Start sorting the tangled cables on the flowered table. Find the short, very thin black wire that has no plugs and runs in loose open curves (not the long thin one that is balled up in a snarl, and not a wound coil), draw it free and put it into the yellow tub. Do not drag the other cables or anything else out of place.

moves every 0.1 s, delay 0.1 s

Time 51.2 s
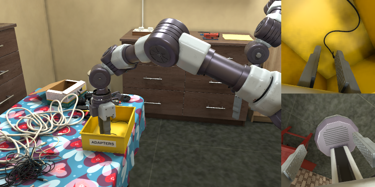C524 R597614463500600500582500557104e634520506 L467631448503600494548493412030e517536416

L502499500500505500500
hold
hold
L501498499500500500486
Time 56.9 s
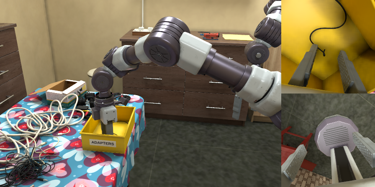C524 R597614463500600500582500557104e634520506 L470633444503600492542492410044e516535412

L502495499500500500500
L501490499
L501485499501500501500
L501482500
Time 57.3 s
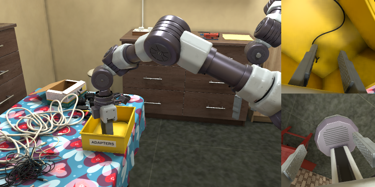C524 R597614463500600500582500557104e634520506 L470630444503600493542492410044e517533411

L501481500501500501500
L501482501501500501500
L501483500
L501486500
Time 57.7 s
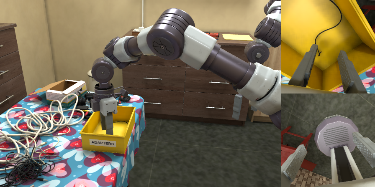C524 R597614463500600500582500557104e634520506 L470623444502600494542494410044e519529410

L501490500
hold
L502498500501500500500
hold
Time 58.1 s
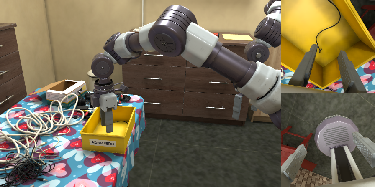C524 R597614463500600500582500557104e634520506 L470621444502600495542494410044e519528410

hold
hold
L501496500501500501500
L501492500502500502500
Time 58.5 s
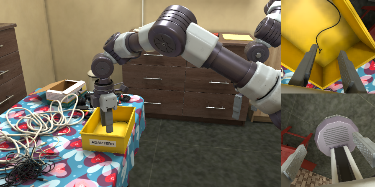C524 R597614463500600500582500557104e634520506 L470620444502600495542495409044e519527409

L501484499503500502500
L502478498503500502500
L503474498503500501500
L504473498503500501540
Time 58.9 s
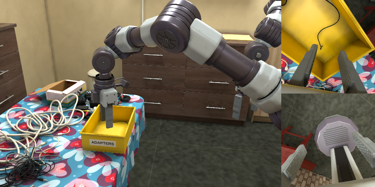C524 R597614463500600500582500557104e634520506 L470613443500600500542500409044e521523405

L505473496504500502540e504490486
L507473494504500502540e502492482
L509474492503500502540e502493480
L511476491503500501540
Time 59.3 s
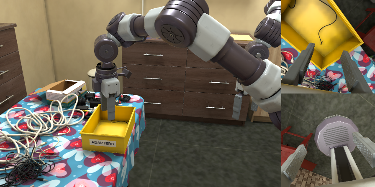C524 R597614463500600500582500557104e634520506 L472603441497600505542506410065e523518397

L512477489503500501539
L513478488503500501500
L515478487503500502500
L516479487503500502500
